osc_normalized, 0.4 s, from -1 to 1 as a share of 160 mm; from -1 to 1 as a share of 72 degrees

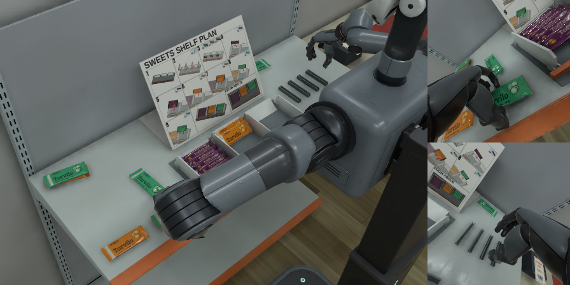R 468 -373 154, 0 0 -100, 100 0 0, 42, tips 17 17 124, 26 76 125, 6 76 125, -13 40 67. L 368 346 12, 0 0 -100, -100 -1 0, 27, tips 17 -16 109, 27 -76 110, 6 -43 74, -13 -40 66. Base. Camera -307 838 1194, 50 -47 -73, -66 -75 3

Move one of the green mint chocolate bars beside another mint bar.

[0.000, 0.000, 0.000, 0.000, 0.000, 0.000, 0.12, 0.000, 0.000, 0.000, 0.000, 0.000, 0.000, 0.000, 0.000, 0.000, 0.000, 0.000, 0.000, 0.000, 0.000, -0.003, 0.000, 0.000, 0.000, 0.81, 0.005, -0.011, -0.012, 0.001, 0.027, -0.015, 0.000, 0.001, -0.016, 0.001, 0.000, -0.019, 0.000, 0.000, 0.000]
